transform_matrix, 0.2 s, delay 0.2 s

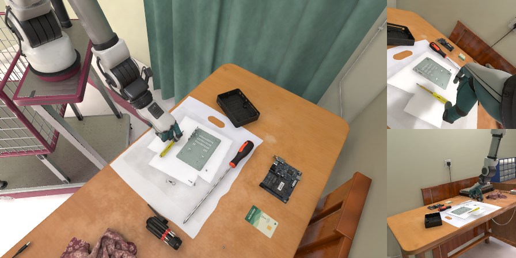R 654 -432 88, 0 0 -100, 76 -65 0, 34, tips 15 14 111, 15 82 113, 6 44 74, -10 40 66. Camera 665 -854 692, 11 58 -81, 99 -12 5
matrix: 0.654 0.757 0.001 0.654 0.757 -0.654 -0.003 -0.432 -0.001 0.003 -1.000 0.088; gripper: 0.034; thumb: 0.015 0.014 0.111; index: 0.015 0.082 0.113; middle: 0.006 0.044 0.074; ring: -0.010 0.040 0.066

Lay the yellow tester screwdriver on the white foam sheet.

matrix: 0.654 0.757 -0.001 0.632 0.757 -0.654 -0.001 -0.431 -0.001 0.000 -1.000 0.152; gripper: 0.055; thumb: 0.015 0.001 0.125; index: 0.015 0.093 0.126; ring: -0.010 0.040 0.065
